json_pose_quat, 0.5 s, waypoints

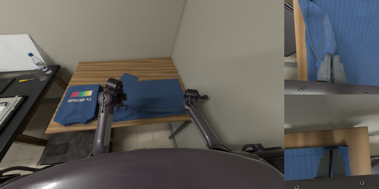R 437 -408 27, 0 -34 -94, -100 0 0, 3. L 461 102 126, 5 0 -100, 100 0 5, 4. Base. Head -5 54. Camera 127 -8 692, 58 -5 -81, -9 -100 0
{"right": {"position": [0.437, -0.408, 0.027], "rotation": [0.123, 0.697, -0.695, 0.124], "gripper": 0.003}, "left": {"position": [0.461, 0.102, 0.126], "rotation": [0.018, 0.708, 0.706, 0.018], "gripper": 0.004}, "base": [0.000, 0.000, 0.000], "head": [-0.088, 0.943]}

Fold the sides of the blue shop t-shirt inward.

{"right": {"gripper": 0.002}, "left": {"position": [0.516, 0.102, 0.080], "rotation": [-0.052, 0.707, 0.704, -0.048], "gripper": 0.003}}
